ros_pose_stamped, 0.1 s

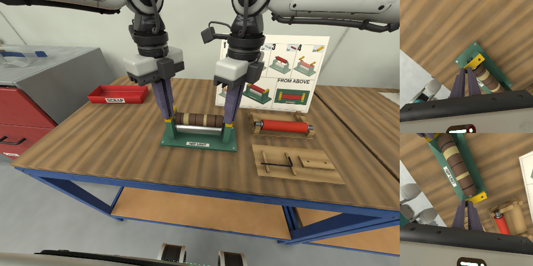R 467 -50 123, 0 0 -100, 81 -59 0, 9. L 470 139 123, 0 0 -100, 81 -59 0, 9. Base. Head 6 46. Camera 151 8 375, 69 7 -72, 10 -100 0
right_pose: {position: {x: 0.4675, y: -0.0503, z: 0.1225}, orientation: {x: 0.891, y: 0.454, z: -0.001, w: 0.001}}
right_gripper: {position: 0.0089}
left_pose: {position: {x: 0.4702, y: 0.1394, z: 0.1225}, orientation: {x: 0.890, y: 0.455, z: -0.001, w: 0.001}}
left_gripper: {position: 0.0089}
base: {forward: 0.0000, left: 0.0000, turn_left: 0.000}
head: {pan: 0.098, tilt: 0.798}

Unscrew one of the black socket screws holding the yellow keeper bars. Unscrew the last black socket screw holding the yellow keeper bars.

right_pose: {position: {x: 0.4675, y: -0.0503, z: 0.1225}, orientation: {x: 0.763, y: 0.646, z: 0.000, w: 0.001}}
right_gripper: {position: 0.0000}
left_pose: {position: {x: 0.4692, y: 0.1392, z: 0.1225}, orientation: {x: 0.762, y: 0.647, z: 0.000, w: -0.003}}
left_gripper: {position: 0.0000}
